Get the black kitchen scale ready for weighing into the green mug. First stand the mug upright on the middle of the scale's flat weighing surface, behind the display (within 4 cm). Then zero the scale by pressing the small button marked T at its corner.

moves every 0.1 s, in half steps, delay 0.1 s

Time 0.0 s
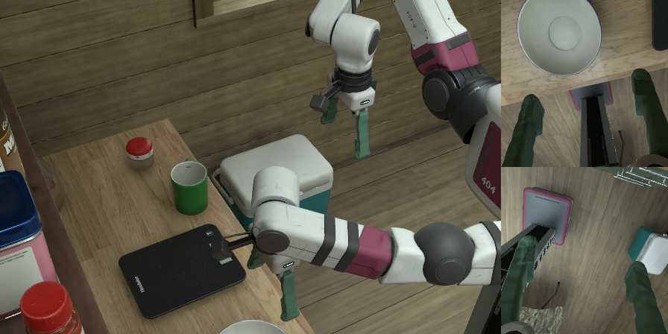C543 R539699478500600500454500589100e561628532 L504718405500600500454500589100e561674388

hold
R498500500
R488498502498502504500
R470496505496504510500
R448492509496506516500
R430490516494510522500
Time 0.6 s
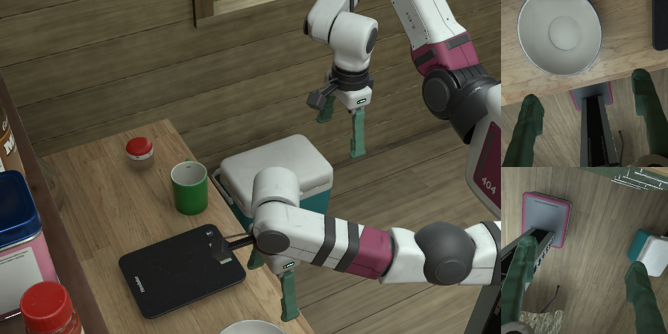C543 R536699479496600498456500590100e560630534 L504718405500600500454500589100e561674388

R414488520493514526500
R397486526491520530500
R385486532491528532500
R379490539489534530500e468572519
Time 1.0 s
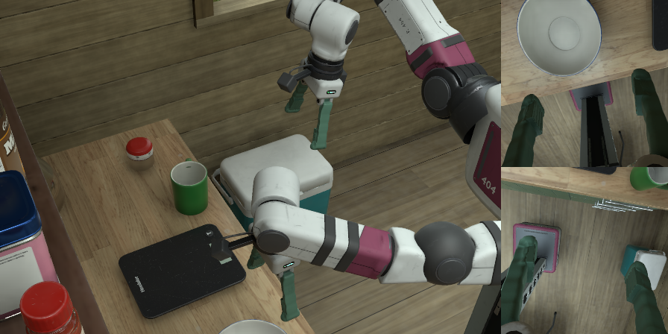C543 R521697482481598495463498593100e555642540 L504718405500600500454500589100e561674388

R375496545489540528500e462588513
R377504549489548526500
R383518551488552520500
R395534548488554512500
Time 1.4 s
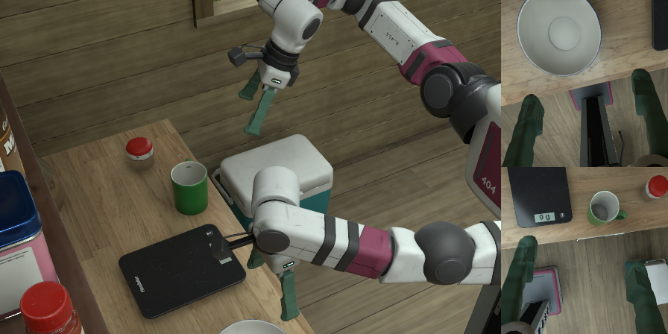C543 R491695493457590495495503600100e547660542 L504718405500600500454500589100e561674388

R409548540490556504500
R425560528492556498500
R442568513494552492500
R460572501496546488500
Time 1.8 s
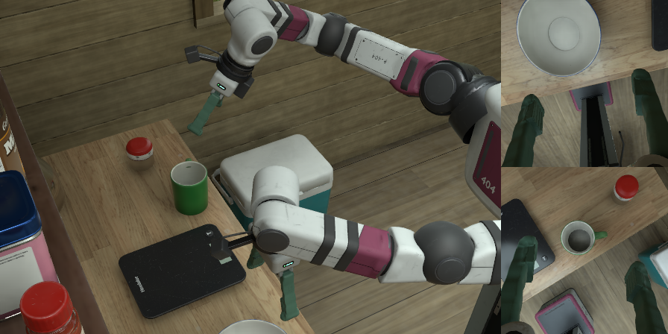C543 R470706501455589506535512593100e536680535 L504718405500600500454500589100e561674388

R474572489500540486500
R486566480502534486500
R495556476504528486500
R501546476504522486500
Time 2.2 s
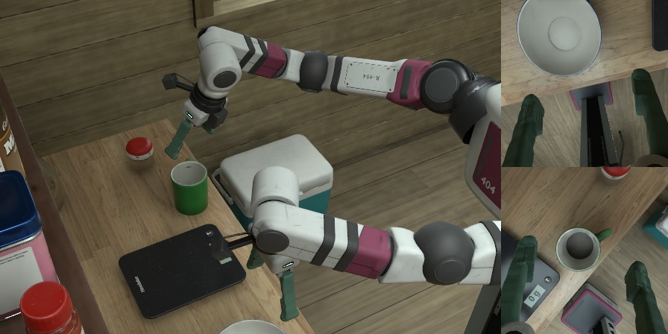C543 R463722500469594516563508577100e527692521 L504718405500600500454500589100e561674388

R504534480504516490500
R504520486502510494500
R502510492
R502502498500502500500 L502498500
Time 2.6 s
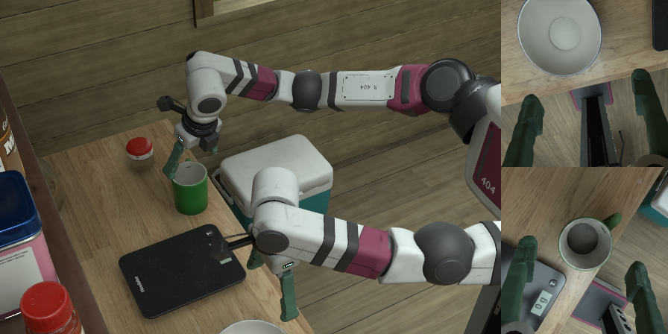C543 R464729495480596521573500568100e524697512 L504718405500600500454500589100e561674388

R502500500
hold
R500500500
R498512502
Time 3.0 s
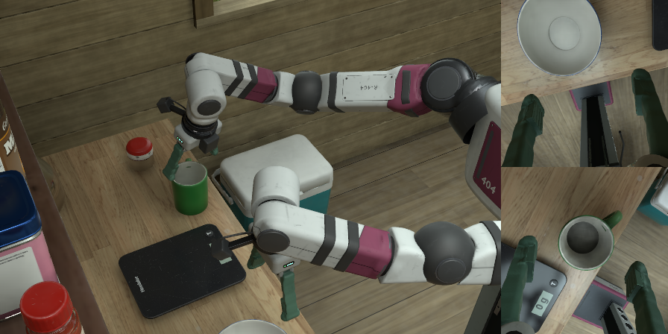C543 R464730495480596521574500568100e524697512 L504718405500600500454500589100e561674388

R494536510
R492554514
R490556512
R492548510
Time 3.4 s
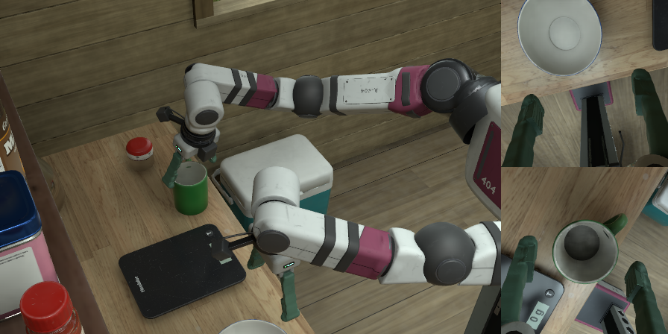C543 R462739497480596521574500568100e525700512 L504718405500600500454500589100e561674388

R494540506
R496528504
hold
hold
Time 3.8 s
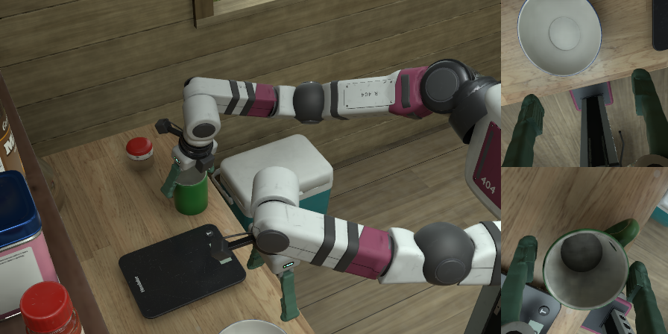C543 R461746499480596521574500568100e526703511 L504718405500600500454500589100e561674388

R500498500502500500466
hold
hold
hold
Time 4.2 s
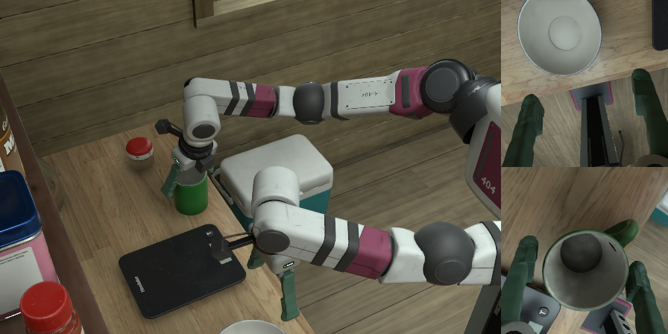C543 R461746499480595522574499568096e526703511 L504718405500600500454500589100e561674388

hold
hold
hold
hold
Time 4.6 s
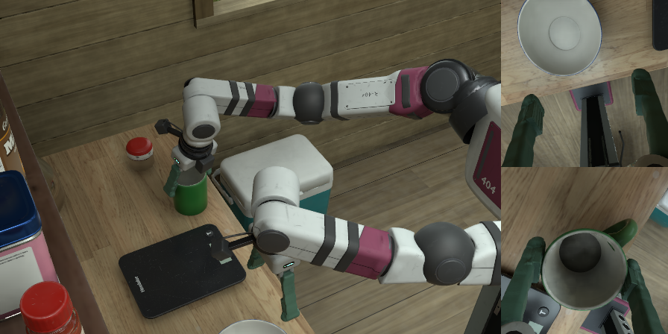C543 R461746499480595522574499568085e526703511 L504718405500600500454500589100e561674388

hold
hold
R500484498
R500466498
R500448496
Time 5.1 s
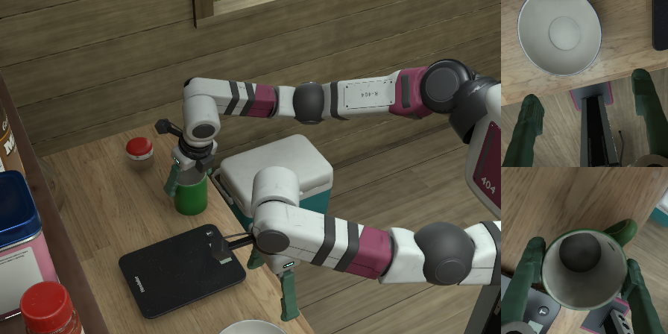C543 R461745499480595522574499568085e526703511 L504718405500600500454500589100e561674388

R502440494
R504458496
R502484498
hold
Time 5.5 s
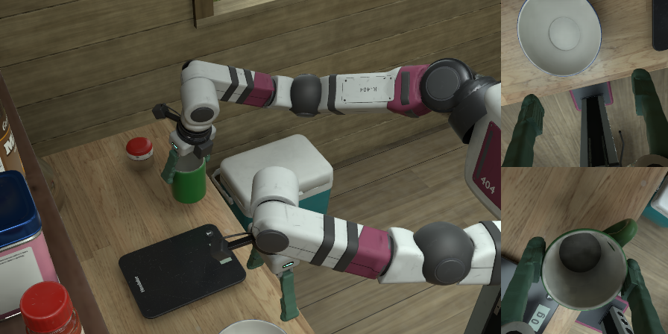C543 R461735498480595522574500568085e524698511 L504718405500600500454500589100e561674388

hold
R500496482500490500500
R499494462500480500500
R497492450500476500500
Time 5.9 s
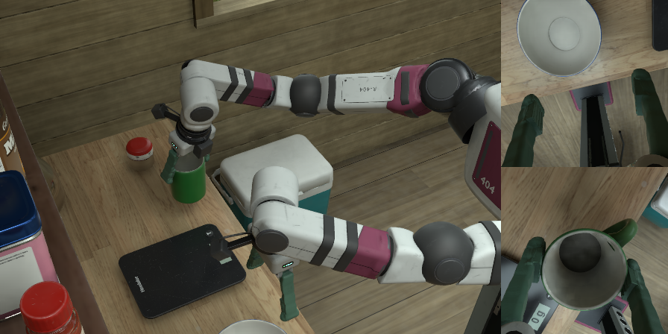C543 R461735497480596521571500570085e524698511 L504718405500600500454500589100e561674388

R495492442500474500500
R493492434500470500500
R488494428498466502500
R486496428498466502500
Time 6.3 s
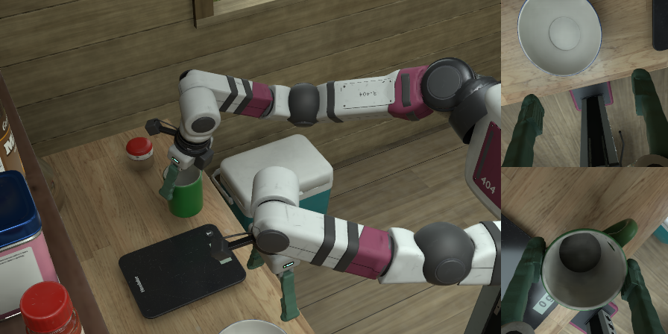C543 R459734484476596517556499583085e522700504 L504718405500600500454500589100e561674388

R488496428500466500500
R490498428500464500500
R492502430500464500500
R493504436500466502500
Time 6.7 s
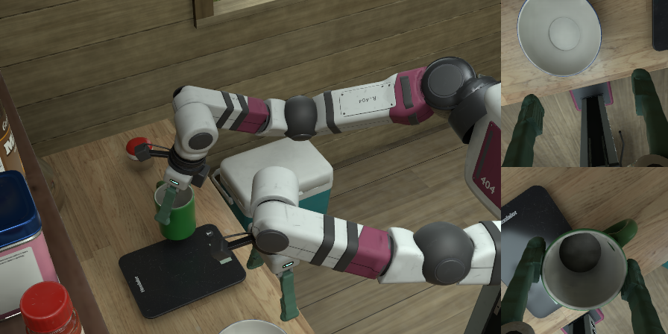C543 R456734468472596509531500595085e520700494 L504718405500600500454500589100e561674388

R493504442498466502500
R495508448498466500500
R495512452500466500500
R495514458500470500500
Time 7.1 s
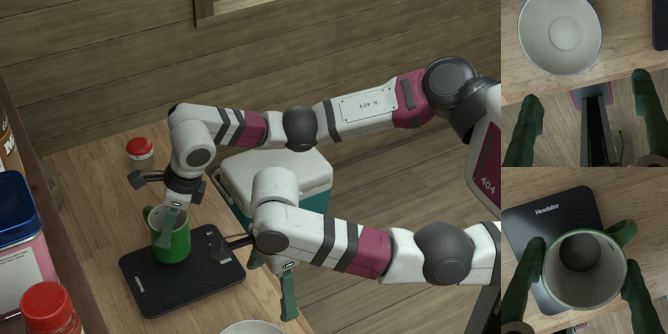C543 R454736455471596501505500600085e519700486 L504718405500600500454500589100e561674388

R497516466498478500500
R500520478498488502500
R500522488500496502500
R502514496
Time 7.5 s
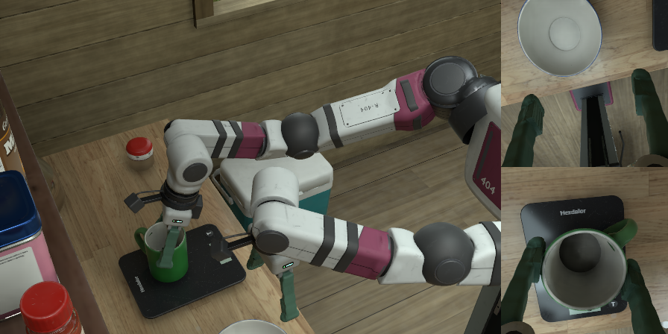C543 R453741447471596496488501599085e519701482 L504718405500600500454500589100e561674388

hold
hold
hold
R500506500500500498515
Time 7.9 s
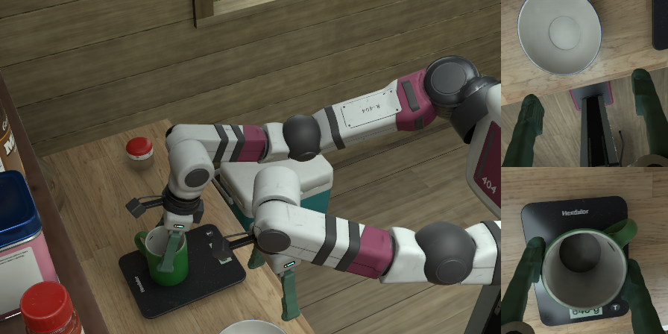C543 R453742447470595496487500599085e519701481 L504718405500600500454500589100e561674388

hold
hold
hold
hold
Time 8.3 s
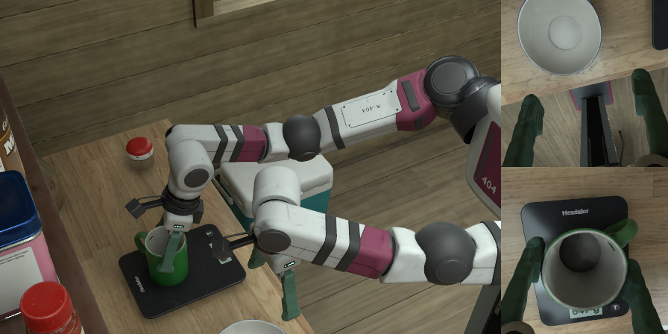C543 R453742447471595496487500599089e519701481 L504718405500600500454500589100e561674388

hold
hold
hold
hold
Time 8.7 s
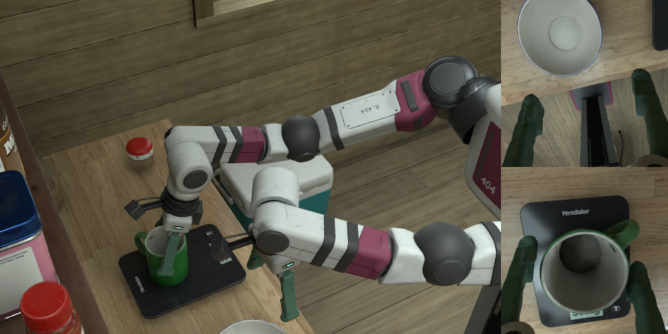C543 R453743447471596496487500599100e519701481 L504718405500600500454500589100e561674388

hold
R510472506
R522444514500500502460
R535438527498500504460
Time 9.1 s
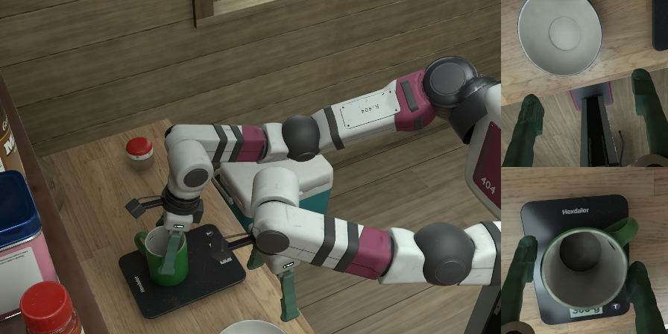C543 R454740447471596496487500599100e519701482 L504718405500600500454500589100e561674388

R541448541498502504460
R543470557500502506500
R543496567500500506460
R537524567498500506460
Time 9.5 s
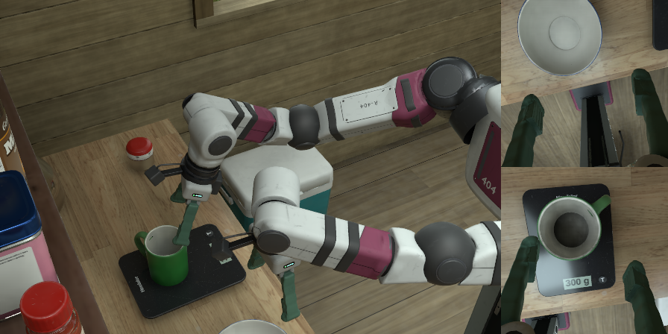C543 R462729456466594496488500599092e521704494 L504718405500600500454500589100e561674388

R531544561498500506460
R525558545500500506460
R517566532500500504460
R508562518500500502460
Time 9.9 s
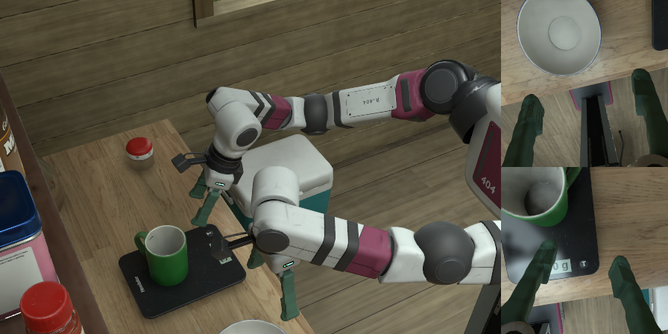C543 R469738469461592495488500599057e530710511 L504718405500600500454500589100e561674388

R504550508500500502460
R502530502500500502461
hold
hold
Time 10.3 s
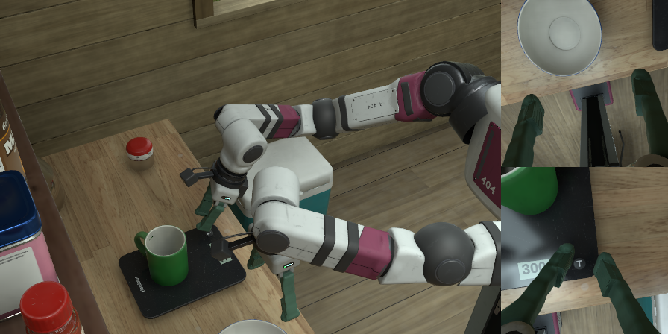C543 R470749471459591495488500599021e535715513 L504718405500600500454500589100e561674388

hold
hold
hold
R504520502
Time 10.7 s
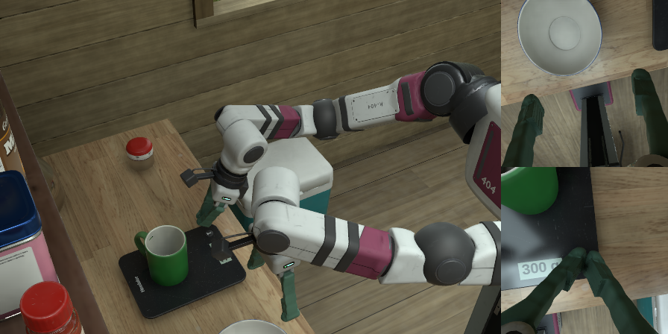C543 R471749471459591495488500599000e535715513 L504718405500600500454500589100e561674388

R506540504
R504538504500498498500
R502528502
R502522500500500500500
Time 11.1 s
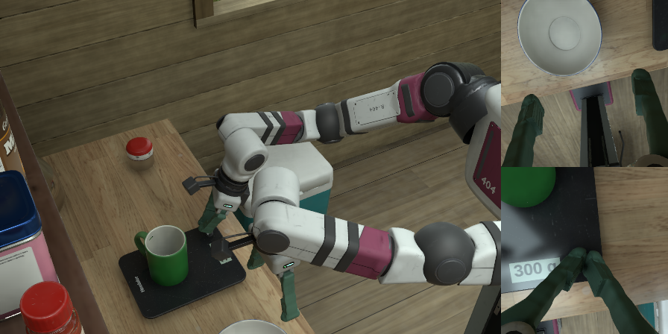C543 R471755472460591495487500599000e537718513 L504718405500600500454500589100e561674388

R500518500
hold
hold
hold
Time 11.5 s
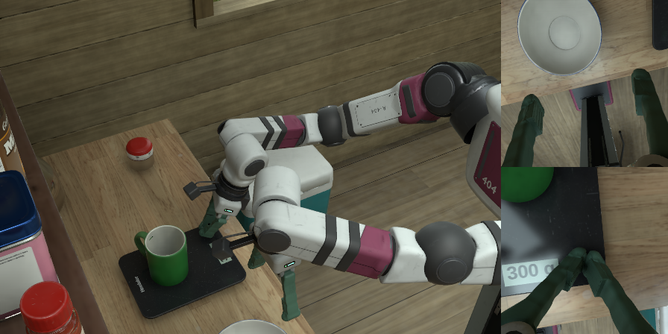C543 R471758472459591495487500599000e538720513 L504717405500600500454500589100e561674388

R500482500
R504456500500500500540
R512436500500500500540 L500500500
R524426501500500500540
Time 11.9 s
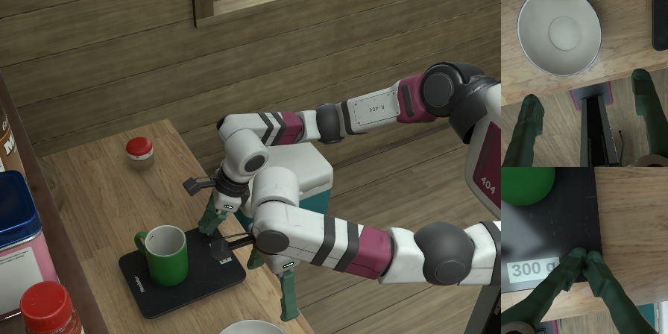C543 R472754472459591495487500599000e537718514 L504718405500600500454500589100e561674388

R536420501500500500540
R542420503500500500540
R546428507500500498540
R544440509500500498540
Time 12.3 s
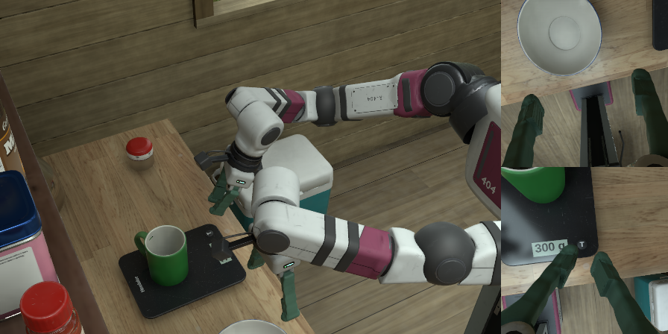C543 R479737472459591494487500599022e534709519 L504718405500600500454500589100e561674388

R528466505502500498540
R510490502502500498540
R500498500500500498540
R500500500500500500540
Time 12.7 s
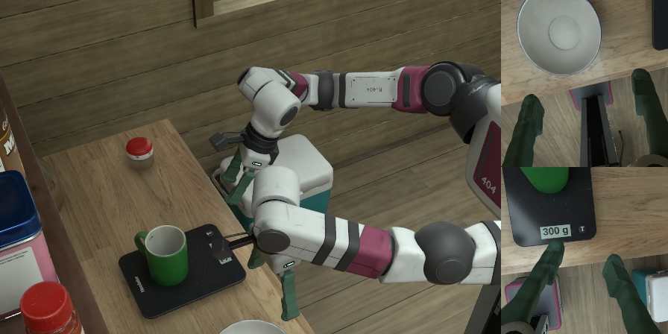C543 R485728474459591495487500599051e534704523 L504718405500600500454500589100e561674388

R500500500500500500540
hold
hold
hold
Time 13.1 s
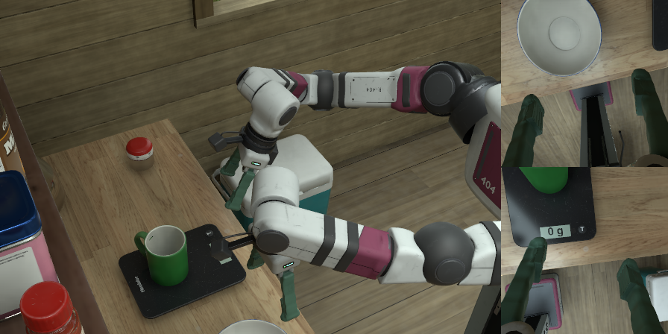C543 R485728474460591495488500599086e534704523 L504718405500600500454500589100e561674388

hold
hold
hold
hold
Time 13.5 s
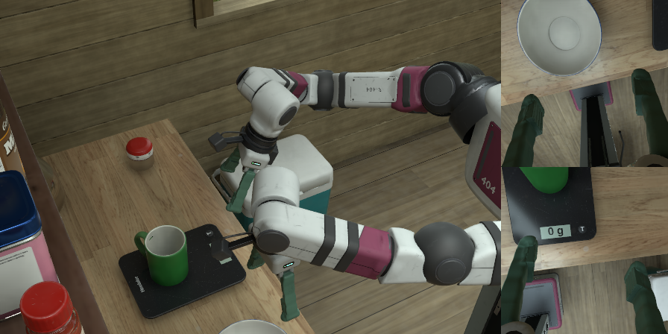C543 R485728474460591495487500599099e533704523 L504718405500600500454500589100e561674388

hold
hold
hold
hold
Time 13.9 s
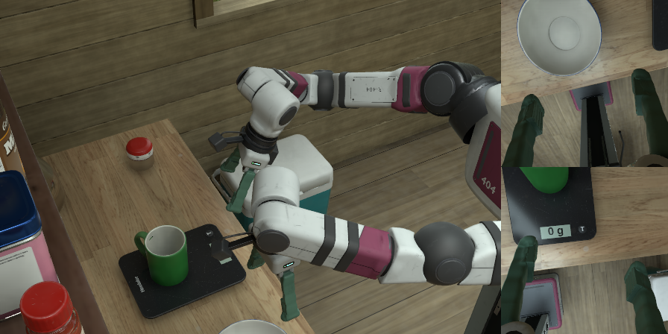C543 R485728474460591495487500599099e533704523 L504718405500600500454500589100e561674388

hold
hold
hold
hold
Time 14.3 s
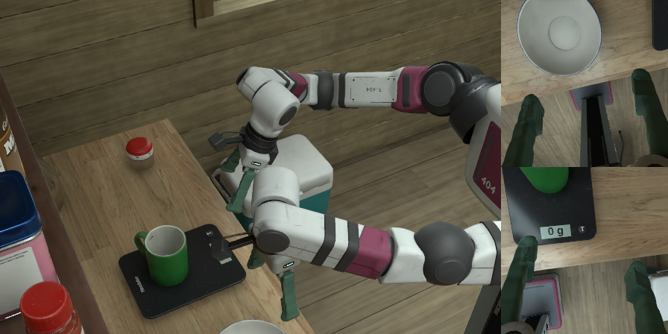C543 R485728474460591495487500599099e533704523 L504718405500600500454500589100e561674388

done
